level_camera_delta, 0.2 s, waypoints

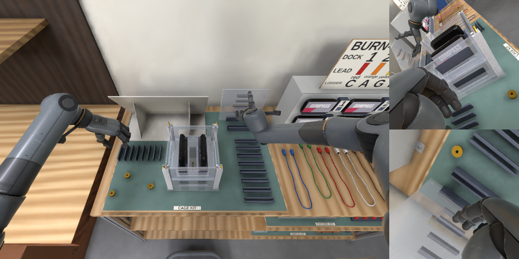R 247 589 622, 5 0 100, 0 100 0, 96, tips 16 -12 121, 29 106 123, 6 107 125, -18 107 121. L -291 561 375, 0 100 -1, -98 0 -18, 33, tips 17 -22 124, 26 -71 124, 6 -71 124, -15 -71 121. Base. Head -1 52. Camera 772, 0 78 62, 100 0 0

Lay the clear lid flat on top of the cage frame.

R500500517501500500500t500500500i500500500m500500500r500499500 L500500500t500500500i500501500m500500500r500500500 B500500500
